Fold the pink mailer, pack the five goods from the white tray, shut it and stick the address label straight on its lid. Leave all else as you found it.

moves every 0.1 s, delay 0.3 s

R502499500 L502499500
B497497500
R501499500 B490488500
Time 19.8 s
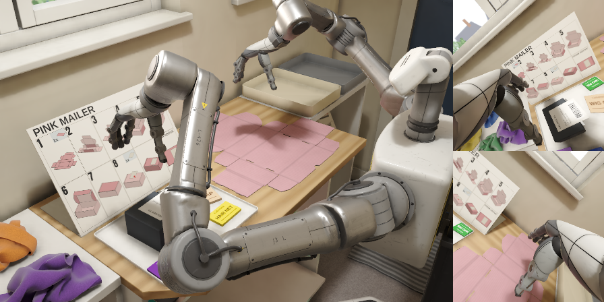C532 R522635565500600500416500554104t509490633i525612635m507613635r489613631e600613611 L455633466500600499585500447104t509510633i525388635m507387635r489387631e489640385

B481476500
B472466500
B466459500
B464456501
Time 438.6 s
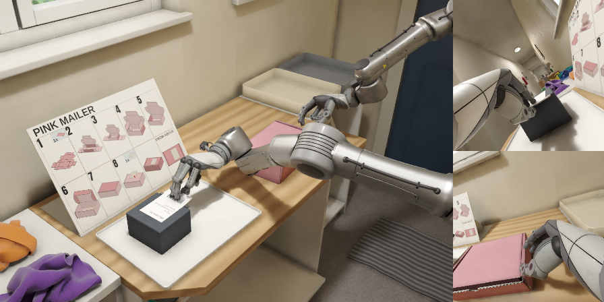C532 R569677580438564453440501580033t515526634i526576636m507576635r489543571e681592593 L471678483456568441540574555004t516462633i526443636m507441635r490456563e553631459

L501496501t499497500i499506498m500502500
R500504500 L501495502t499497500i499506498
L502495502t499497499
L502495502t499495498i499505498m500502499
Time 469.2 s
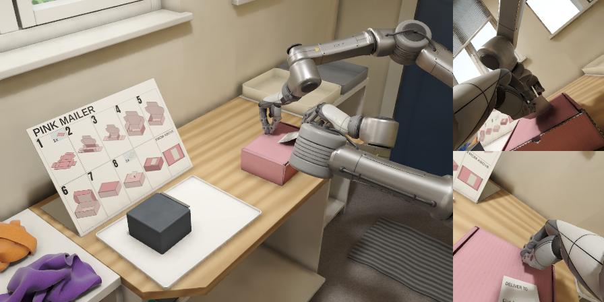C532 R536677568501600498427502569000t518547634i526554635m506553634r489547560e637607575 L564666551441570541557572460000t517457634i526445635m507446635r489454560e552628455

Rt501512495 Lt497486495
Rt501512495 Lt497486495
Rt501512496 Lt497486495
Rt501512496 Lt497486495
Rt501512496 Lt496486495
Rt501512495 Lt496486495
R501502500t501512495 Lt496486495
R501499500t501512495 Lt496486495
R501496500t501512495 Lt496486495
R502493499t501511495 L500500500501500501500t496486495
R504491498t501511496 L499501500502501503500t496486495e500501500
R506493497t501511496 L499503500503501504500t496486495
R507496496t501511496 L497504500503501505500t496486495
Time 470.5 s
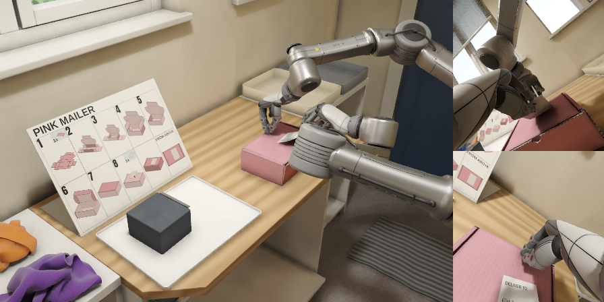C532 R536677569501600498428502569000t518547633i526555636m506553634r489547560e638607575 L564666551441570541557572461000t517457634i526445635m507446635r489454560e552628455

R507500496t501511496 L496505500503501505500t496486495
R506501497t501511496 L495505501504501506500t496486495
Rt501511496 L495505501504501506500t496486495
Rt501511496 L496505501504502506500t496486495
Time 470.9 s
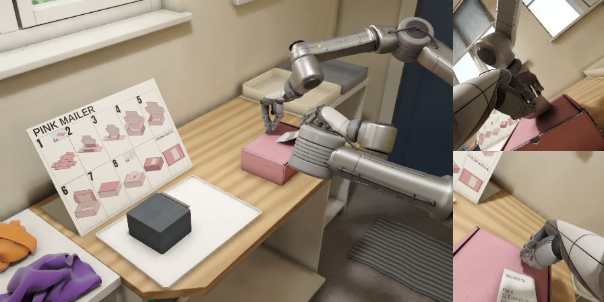C532 R539674567501600498427502569000t518547633i526555636m506553634r489547560e639605575 L562667551438564545552577463000t517457634i526445635m507446635r489454560e551630455

Rt501511496 L496505502505502506500t496486495e500506502
Rt501511496 L495506502505501506500t496486495
Rt501511496 L495507502504501505500t495486495
Rt501511496 L496507502503501504500t495486495
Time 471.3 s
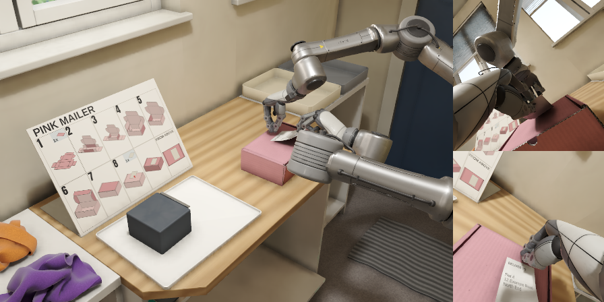C532 R539675567501600498428502569000t518547633i526555636m506553634r489547560e640605575 L560669552433556550544583466000t517457634i526445635m507446635r489454560e551633456

Rt501511496 L497505501503501504500t495486495
Rt501511496 L498504501502500503500t495486495
Rt501511496 L498503501502500502500t495486495i498507498
Rt501511496 L499501500501500502500t495486495
